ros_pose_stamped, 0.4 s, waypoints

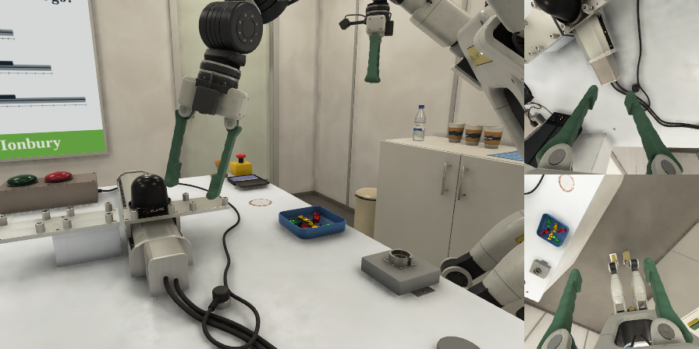R 428 69 361, 0 0 -100, 0 -100 0, 124. L 659 687 184, 22 17 -96, -95 -18 -25, 56. Camera 360 1154 330, 35 -91 -24, -93 -36 -1
right_pose: {position: {x: 0.4281, y: 0.0686, z: 0.3612}, orientation: {x: 1.000, y: 0.000, z: 0.000, w: 0.000}}
right_gripper: {position: 0.1240}
left_pose: {position: {x: 0.6588, y: 0.6873, z: 0.1845}, orientation: {x: -0.766, y: 0.627, z: -0.033, w: 0.137}}
left_gripper: {position: 0.0556}

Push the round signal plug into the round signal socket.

right_pose: {position: {x: 0.4282, y: 0.0683, z: 0.3613}, orientation: {x: 1.000, y: 0.000, z: 0.000, w: 0.000}}
left_pose: {position: {x: 0.6111, y: 0.7167, z: 0.1274}, orientation: {x: -0.630, y: 0.748, z: 0.088, w: 0.189}}
